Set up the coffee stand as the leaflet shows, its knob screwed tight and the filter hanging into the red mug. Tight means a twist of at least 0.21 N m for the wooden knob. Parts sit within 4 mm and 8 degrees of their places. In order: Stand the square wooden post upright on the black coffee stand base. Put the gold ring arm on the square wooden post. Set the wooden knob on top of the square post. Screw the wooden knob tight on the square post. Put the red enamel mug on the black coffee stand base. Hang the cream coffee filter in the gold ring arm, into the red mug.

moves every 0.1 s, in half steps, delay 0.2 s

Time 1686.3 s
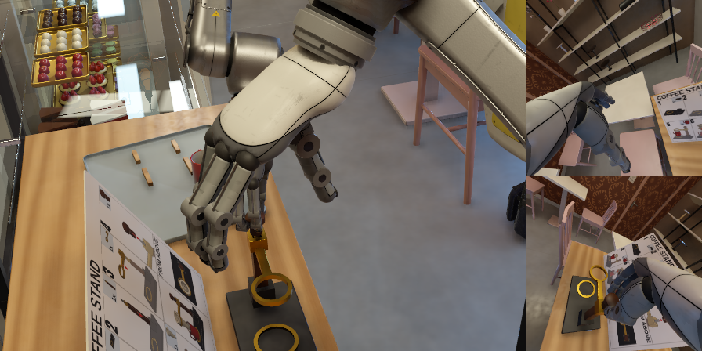C536 R483680471500600500473500404026t515529634i526570635m506571635r489544566e485583568 L491603374500600500583500556104t509510633i525388635m507387635r489387631e575600347

Rt499496500i500505500m500506500
Rt499494500i500506500m500507500r500500502
Rt499495500m501505500r500499504
Rt500499500
Rr500500503
hold
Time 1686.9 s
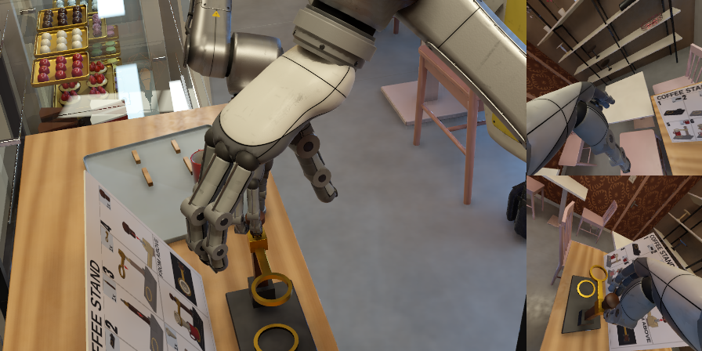C536 R483680471500600500473500404036t514524634i526576636m506577635r489544568e485583568 L491603374500600500583500556104t509510633i525388635m507387635r489387631e575600347

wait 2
Rt500503500i500496500m500496500
Rt501504500i500495500m500495500
Rt501504500i500495500m500495500
Rt501504500i500495500m500495500
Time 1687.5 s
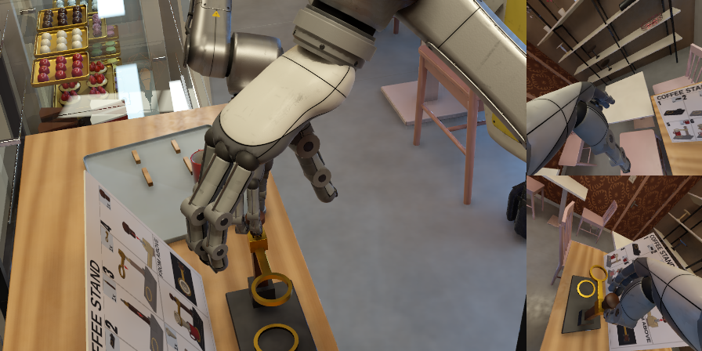C536 R483680471500600500473500404031t515527634i526573636m507574635r489544571e485583568 L491603374500600500583500556104t509510633i525388635m507387635r489387631e575600347

hold
Rt499500500i500499500m500499500
Rt501509498i499496499m500496498r500500499
Rt501518495i499492497m499492496r500500497
Rt502521494i499490497m499491496
Rt501519494r500500497
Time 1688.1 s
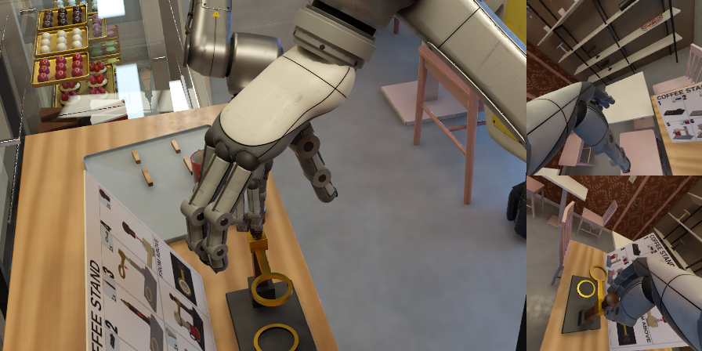C536 R483680471500600500473500404023t515530634i525569635m507570635r489544570e485583568 L491603374500600500583500556104t509510633i525388635m507387635r489387631e575600347

Rt501520494i498490497m500491497r500500497
Rt501519494r500500497
Rt501518495r500500497
Rt500509498i499495499m500496499r500500499
Rt500501500i501500500m499500500r500500502
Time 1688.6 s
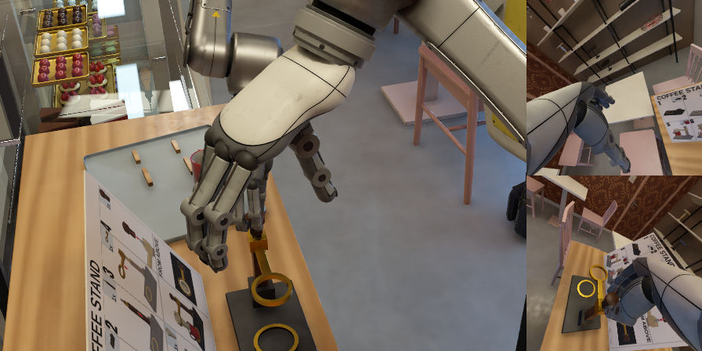C536 R483680471500600500473500404022t515531634i525569635m506569635r489544566e485583568 L491603375500600500583500556104t509510633i525388635m507387635r489387631e575600347

Rt500500499i500501500m500501500
Rt500500499i500501500
Rt500500499i500501500m500501500
Rt500499500i500501500m500502500
Rt499496501i500505500m500505500
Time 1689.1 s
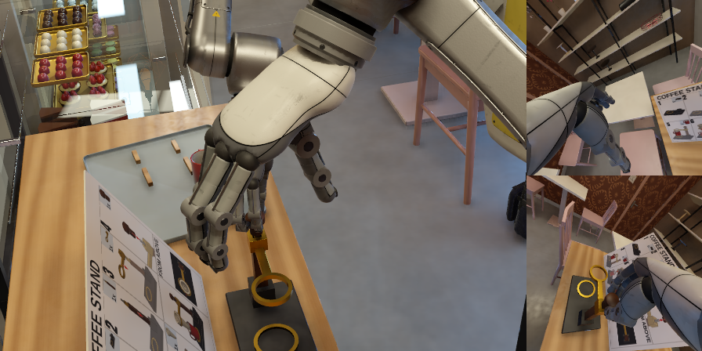C536 R483680471500600500473500404026t515529633i526570635m506571635r489544567e485583568 L491603374500600500583500556104t509510633i525388635m507387635r489387631e575600347

Rt499495501i500506500r500500502
Rm500504500r500500503
Rt500499500r500500503
Rr500500502
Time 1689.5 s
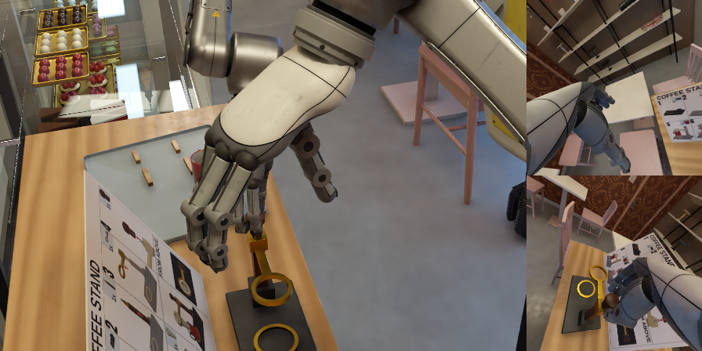C536 R483680471500600500473500404034t514525634i526575635m506575635r489544568e485583568 L491603374500600500583500556104t509510633i525388635m507387635r489387631e575600347

Rm501500500
Rr500500501
hold
Rt501504500i500496500m500497500
Rt501505500i500495500m500495500
Ri500495500
Rt501504500i500495500m500495500
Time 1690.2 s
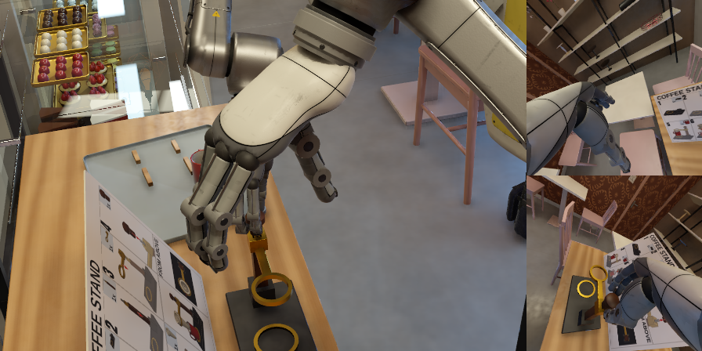C536 R483680471500600500473500404032t515527634i526575636m507575635r489544571e485583568 L491603374500600500583500556104t509510633i525388635m507387635r489387631e575600347

Rt500501500i500499500m499500500
Rt501509498i499496499m499497499r500500499
Rt501518495i498492497m499493497r500500497
Rt502523493i498490497m500490496
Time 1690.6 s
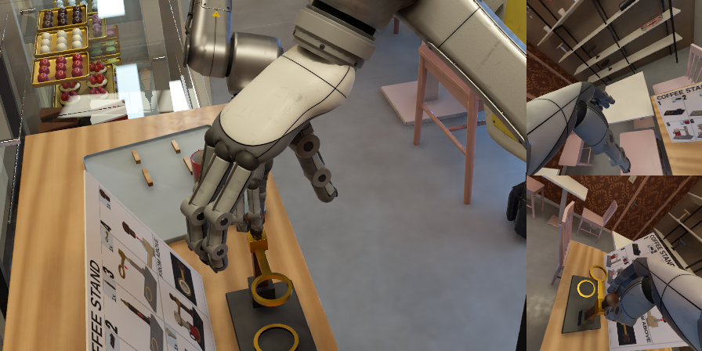C536 R483680471500600500473500404026t515529634i526570636m507571635r489544571e485583568 L491603375500600500583500556104t509510633i525388635m507387635r489387631e575600347

Rt501514496i499493498m500494498r500500497
Rt501515496i499492498m500493498r500500497
Rt501514496r500500497
Rt501514496i499493498m500494498r500500497
Rt500513496r500501497
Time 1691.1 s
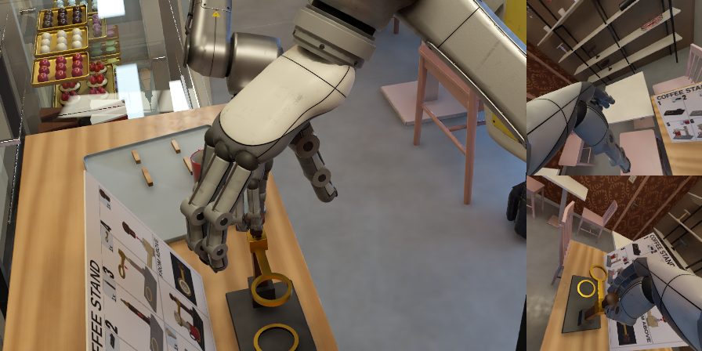C536 R483680471500600500473500404022t515532634i525569635m506570635r489544567e485583568 L491603375500600500583500556104t509510633i525388635m507387635r489387631e575600347

Rt500507498i500497499m500497499r500500499
Rt500501500i499500500m500499500r500500502
Rt500499500i500501500m500501500
Ri500501500m500501500
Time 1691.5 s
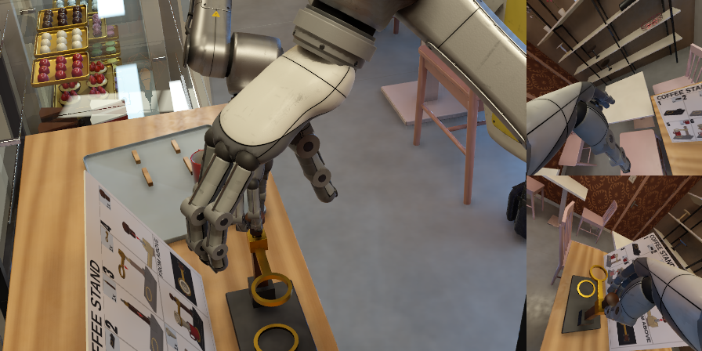C536 R483680471500600500473500404023t515530634i526569635m506570635r489544564e485583568 L491603374500600500583500556104t509510633i525388635m507387635r489387631e575600347

Ri500501500m500501500
Rt500499500i500502500m500502500
Rt499496500i500505500m500505500
Rt499495500i500505500m500505500r500500502
Rt499497500r500499504
hold
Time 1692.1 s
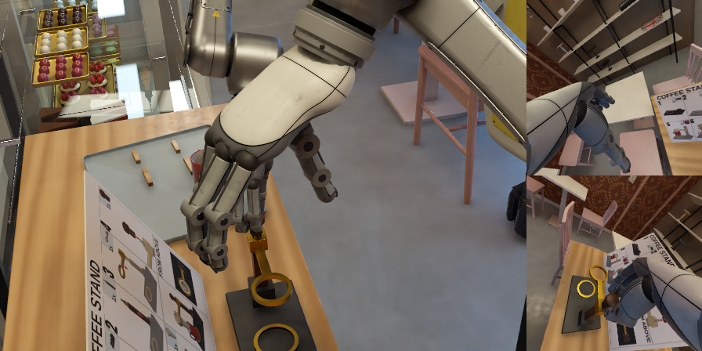C536 R483680471500600500473500404031t515527634i526574635m506574635r489544566e485583568 L491603374500600500583500556104t509510633i525388635m507387635r489387631e575600347

Ri500501500r500500503
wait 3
Rt501504500i500497500m501497500
Rt501505500i500496500m501496500
Rt501505500i500496500m500496500
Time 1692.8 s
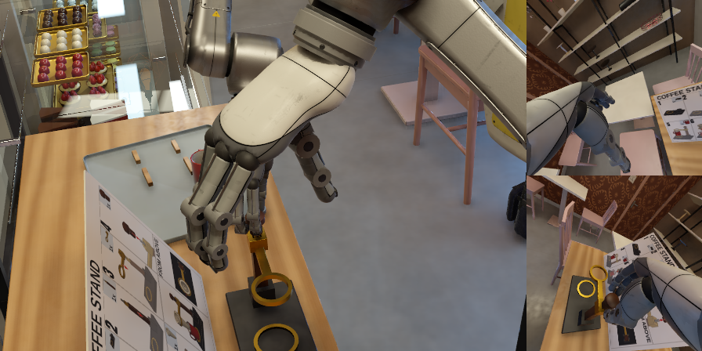C536 R483680471500600500473500404036t514525634i525577635m506576635r489544571e485583568 L491603375500600500583500556104t509510633i525388635m507387635r489387631e575600347

Rt501504500i500496500m500495500
Rt500499500i500498500m500499500
Rt500505498m500498499
Rt501514496i499495498m500495497r500500497
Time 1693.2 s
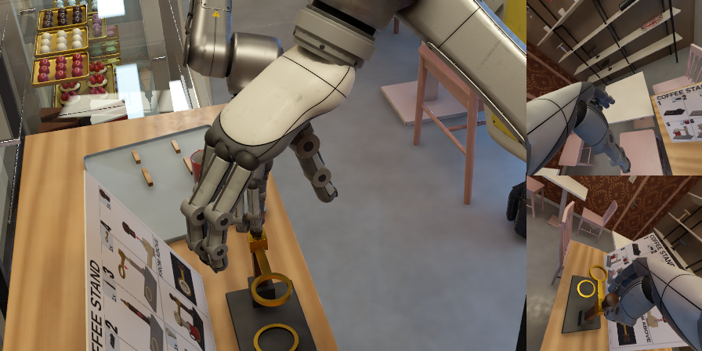C536 R483680471500600500473500404026t515530634i525571635m507571635r489544571e485583568 L491603375500600500583500556104t509510633i525388635m507387635r489387631e575600347

Rt501513497m500495498
Rt500510498i500497499r500500497
Rt500511497i500496499r500500497
Rt501514496i499495499m499494498r500500497
Rt501514496r500500497
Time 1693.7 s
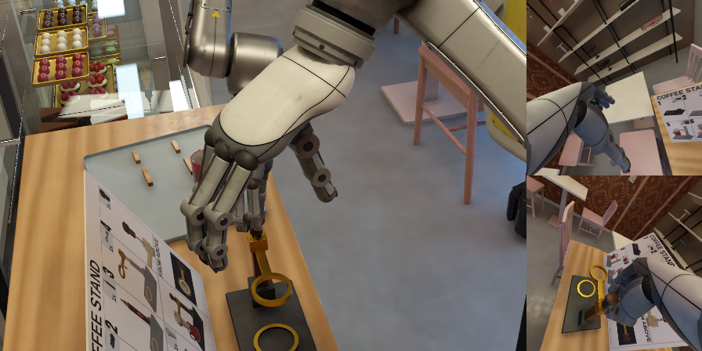C536 R483680471500600500473500404023t515531634i525570635m507571634r489544568e485583568 L491603375500600500583500556104t509510633i525388635m507387635r489387631e575600347

Rt501516496i499493499m499492498r500501497
Rt500508498i500496499m500496499r500500499
Rt500499500i501500500m501500500r500500502
Ri500501500m501501500
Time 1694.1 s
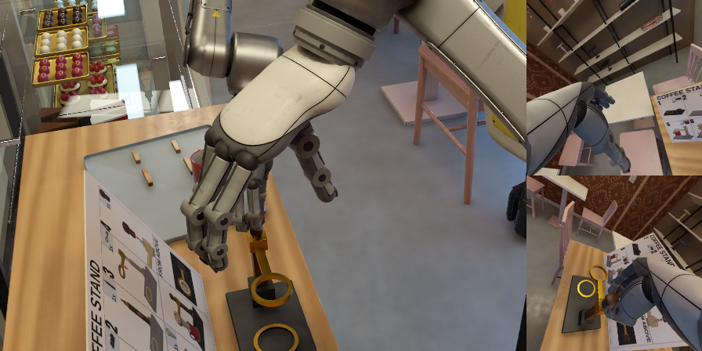C536 R483680471500600500473500404022t516532634i525570635m506570635r489544564e485583568 L491603375500600500583500556104t509510633i525388635m507387635r489387631e575600347

Ri500502500m500502500
Rt500500499
Rt500499500i500502500m500502500
Rt500498500i500503500m500503500
Rt500498500i500502500
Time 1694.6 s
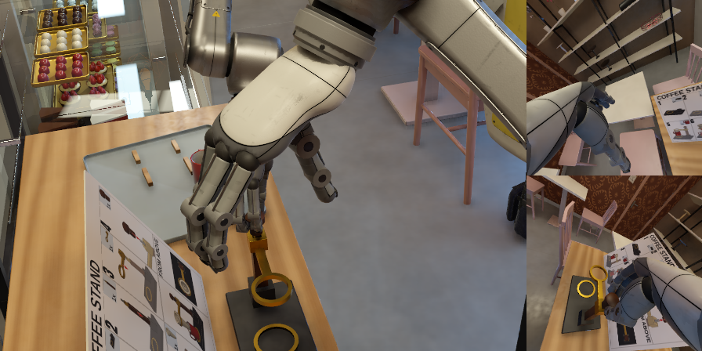C536 R483680471500600500473500404027t515529633i526572635m507573635r489544566e485583568 L491603374500600500583500556104t509510633i525388635m507387635r489387631e575600347

hold
Rt500498500i500501500m500501500r500500502
Ri500502500m500501500r500499503
Rm500501500r500499504
Rt500499500r500500503
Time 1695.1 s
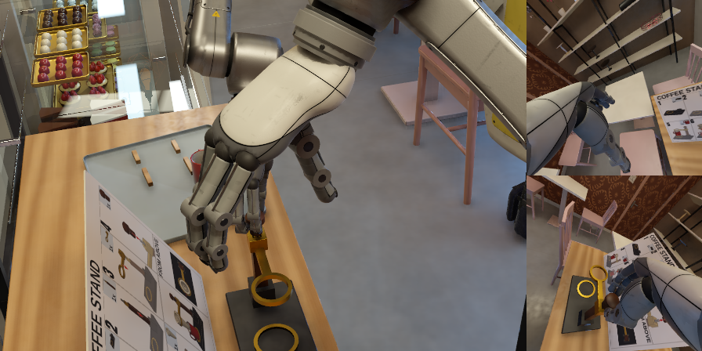C536 R483680471500600500473500404032t515527633i526574635m507575635r489544567e485583568 L491603374500600500583500556104t509510633i525388635m507387635r489387631e575600347

hold
Rt500502501i500498501m500497501
Rt500503501i500496501m500496501
Ri500496500m500495500
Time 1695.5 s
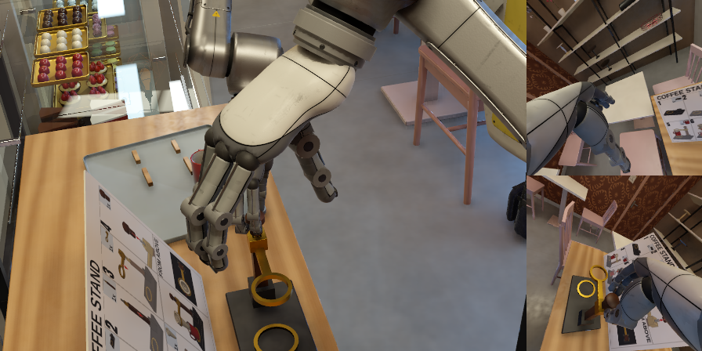C536 R483680471500600500473500404034t515526634i526576635m507576635r489544571e485583568 L491603374500600500583500556104t509510633i525388635m507387635r489387631e575600347

Rt501505500i500494499m500495499
Rt500503499i500497499m500498499
Rt501511497i499494499m500495498r500500498
Rt501518495i499492498m500492497r500500497
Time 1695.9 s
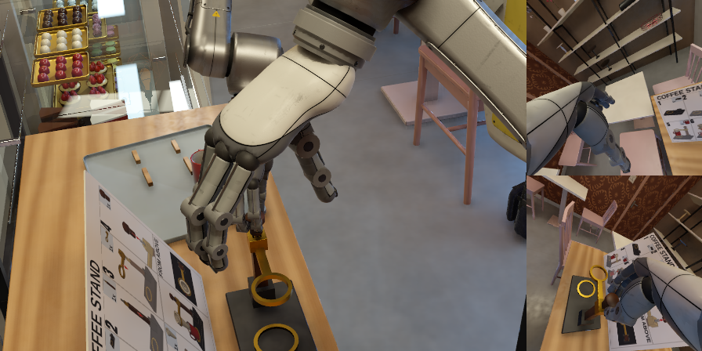C536 R483680471500600500473500404025t515529634i526570635m507571635r489544571e485583568 L491603375500600500583500556104t509510633i525388635m507387635r489387631e575600347

Rt502520494i498490497m500490496r500500497
Rt501520494r500500497
Rt501519494r500500497
Rt501518495m499491497r500500497
Rt501517495r500500497
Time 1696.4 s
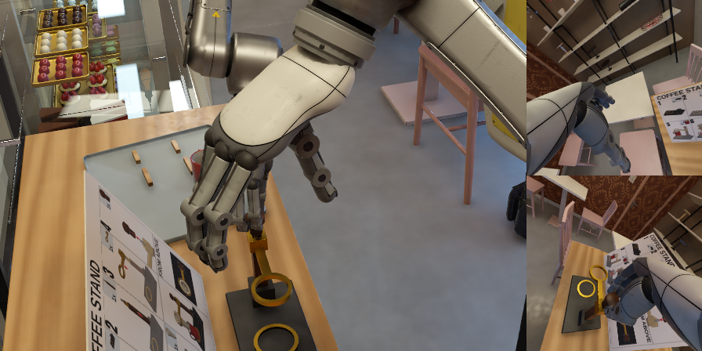C536 R483680471500600500473500404022t515531634i525569635m507570635r489544566e485583568 L491603375500600500583500556104t509510633i525388635m507387635r489387631e575600347

Rt501516495i499492498r500501497
Rt500509498i500496499m500496499r500500499
Rt500501500i500501500m501500500r500500502
Rt500499500m501501500
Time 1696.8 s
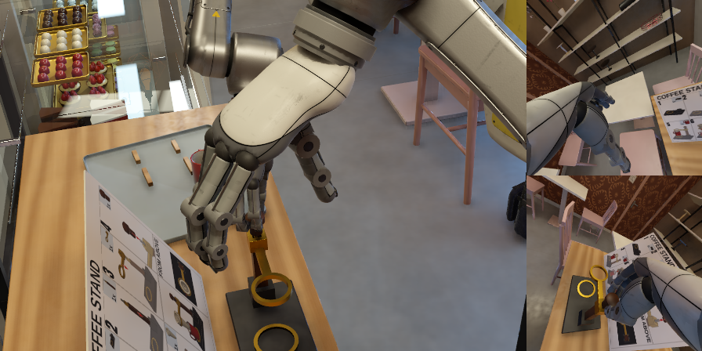C536 R483680471500600500473500404023t515531634i526569635m507570635r489544563e485583568 L491603374500600500583500556104t509510633i525388635m507387635r489387631e575600347

hold
Ri500501500m500501500
Rt500499500m500501500
Rt499496500i500505500m500505500
Rt499495500i500505500m500505500r500499503
Rr500499504
Rt500499500i500502500r500500504
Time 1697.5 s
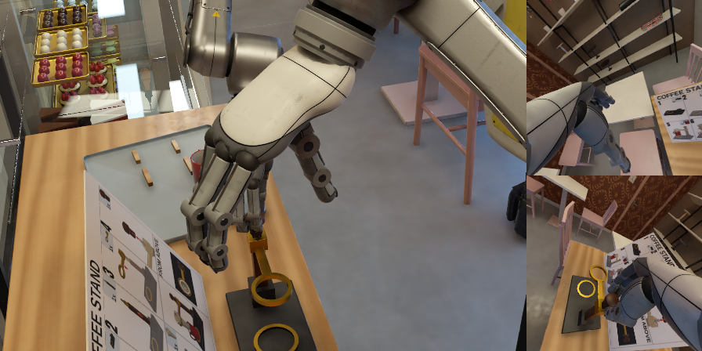C536 R483680471500600500473500404031t515527634i526573635m507574635r489544566e485583568 L491603374500600500583500556104t509510633i525388635m507387635r489387631e575600347

Rr500500503
hold
Rr500500501
hold
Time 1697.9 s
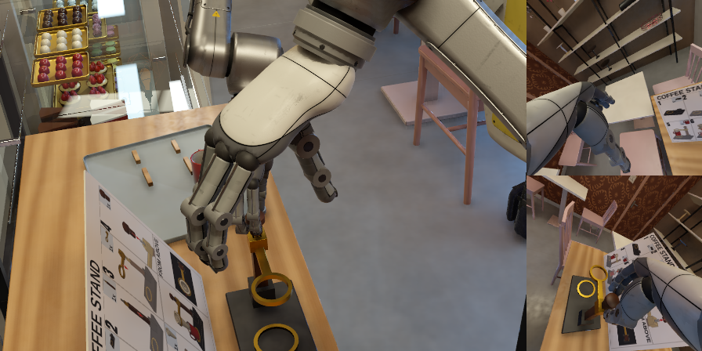C536 R483680471500600500473500404036t514525634i526576635m507577635r489543571e485583568 L491603374500600500583500556104t509510633i525388635m507387635r489387631e575600347

Rt501504500i500498500m500496500
Rt501505500i500496500m500495500
Rm500495500
Rt501504500i500496500m500495500
Rt500499500i500496500
Rt500504499i500499500m499498499
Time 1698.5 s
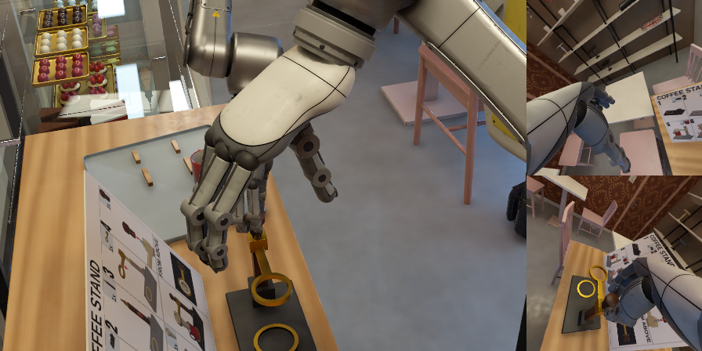C536 R483680471500600500473500404027t515529634i526572635m507572635r489543571e485583568 L491603375500600500583500556104t509510633i525388635m507387635r489387631e575600347

Rt501513497i499497499m499495498r500501497
Rt502521494i499493498m499492496r500500497
Rt501516495i499494498m500493497r500500497
Rt501516496i499493498m500491497r500500497
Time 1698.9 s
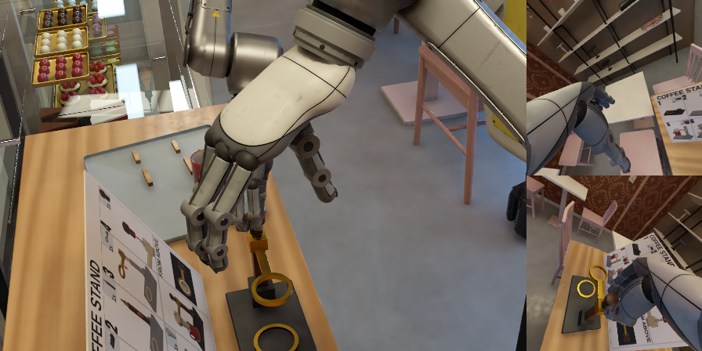C536 R483680471500600500473500404023t515531634i525570635m506570635r489544569e485583568 L491603375500600500583500556104t509510633i525388635m507387635r489387631e575600347

Rt501515496r500500497
Rt501515496r500500497
Rt501515496r500501497
Rt500508498i500497499m500496498r500500499
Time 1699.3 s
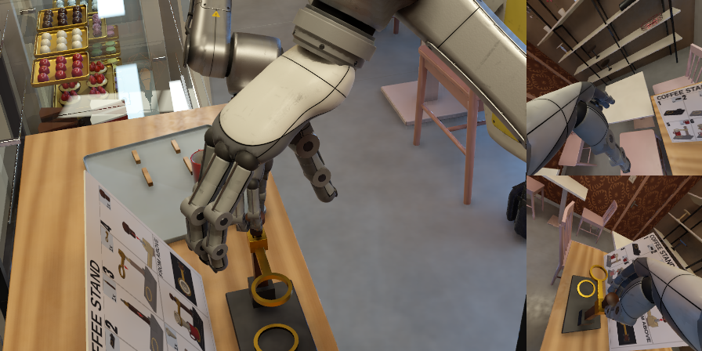C536 R483680471500600500473500404022t515531634i525570635m507570635r489544566e485583568 L491603375500600500583500556104t509510633i525388635m507387635r489387631e575600347

Rt500501500i500501500m500501500r500500502
Rt500499500
Ri500501500m500501500
Rt500499500i500501500m500501500
Rm500501500
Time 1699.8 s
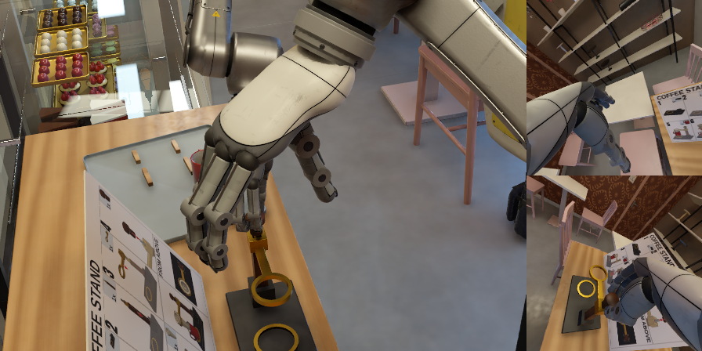C536 R483680471500600500473500404026t515529634i525571635m507571635r489544566e485583568 L491603374500600500583500556104t509510633i525388635m507387635r489387631e575600347

Rt499496500i500504500m500504500
Ri500503500
Rm500503500
Ri500501500m500502500r500500502
Ri500502500r500500504
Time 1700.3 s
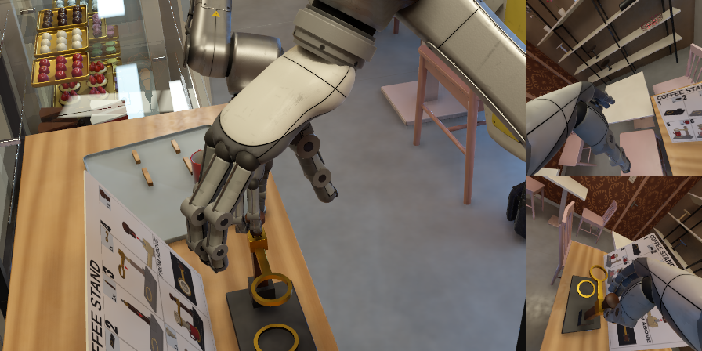C536 R483680471500600500473500404034t514525634i525574635m507575635r489544566e485583568 L491603374500600500583500556104t509510633i525388635m507387635r489387631e575600347

hold
Rr500500503
hold
Rt501504500i500498501m500496500
Rt501505500i500497501m500495500
Rt501505500i500496500m500495500
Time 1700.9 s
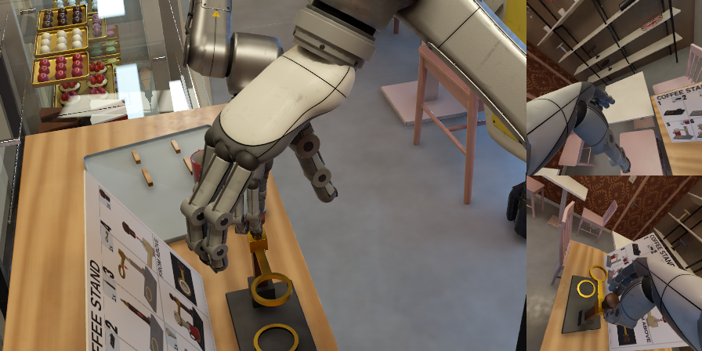C536 R483680471500600500473500404035t514525634i525576635m507576635r489544571e485583568 L491603375500600500583500556104t509510633i525388635m507387635r489387631e575600347

Rt501504500i500494500m500495500
Rt500502499i500498499m500499499
Rt501511497i499495499m500496498r500500498
Rt501518494i499493497m500493496r500500497
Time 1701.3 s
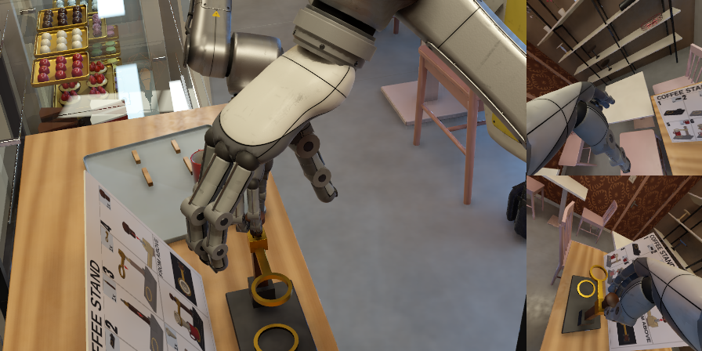C536 R483680471500600500473500404025t515530634i526571636m507571636r489544571e485583568 L491603375500600500583500556104t509510633i525388635m507387635r489387631e575600347

Rt501519495i499492498m500492497r500500497
Rt501515496r500500497
Rt501514496r500500497
Rt501514496i499493498r500500497
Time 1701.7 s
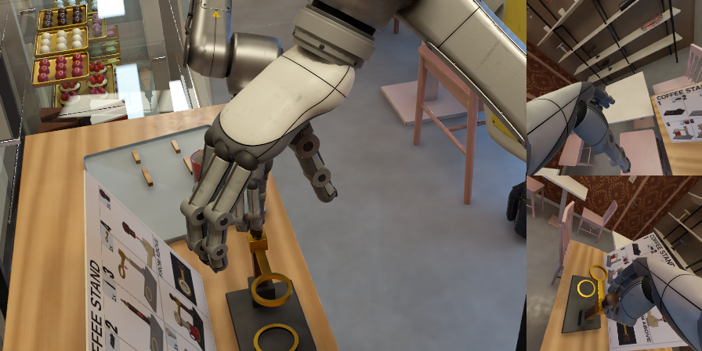C536 R483680471500600500473500404022t516532634i525570635m507570634r489544568e485583568 L491603375500600500583500556104t509510633i525388635m507387635r489387631e575600347

Rt501514496r500500497
Rt501515496r500501497
Rt500507498i500497499m500497499r500500499
Rt500500499i500500501m500499500r500500502
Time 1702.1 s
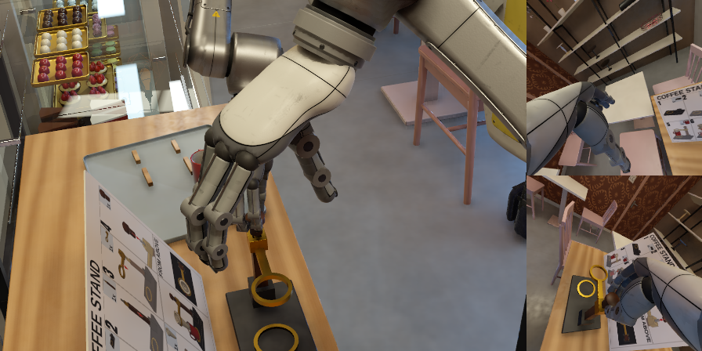C536 R483680471500600500473500404022t515532634i525569635m507570634r489544564e485583568 L491603375500600500583500556104t509510633i525388635m507387635r489387631e575600347

Rt500499500i500501500m500501500
hold
Rt500500501i500501499m500501499
Rt500499500i500502500m500502500
Rt500497499i500504500m500504500
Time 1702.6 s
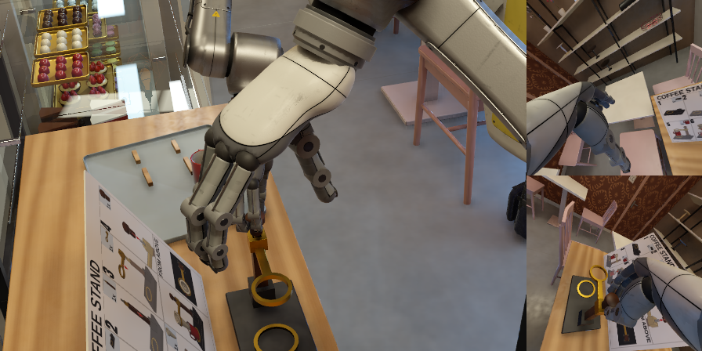C536 R483680471500600500473500404026t515529634i526571635m507572634r489544566e485583568 L491603374500600500583500556104t509510633i525388635m507387635r489387631e575600347

hold
Rt500498500r500500501
Rt500499501i500502501r500499503
Rt500499501m500501501r500499504
Rr500500504
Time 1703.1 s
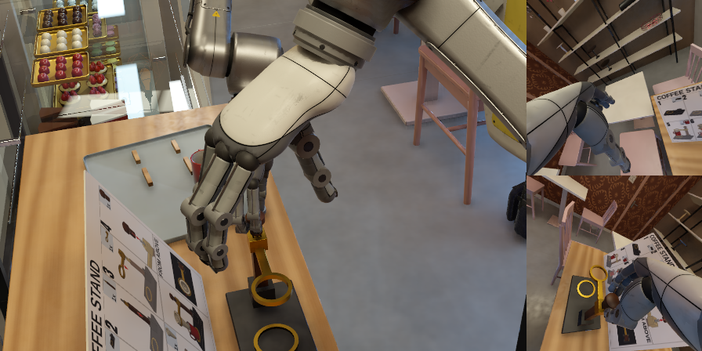C536 R483680471500600500473500404033t515526633i526575635m507575635r489544566e485583568 L491603374500600500583500556104t509510633i525388635m507387635r489387631e575600347

Rt500499500i500501500
hold
Rt501503500i500495500m500496500r500500501
Rt501505500i500494500m500495500
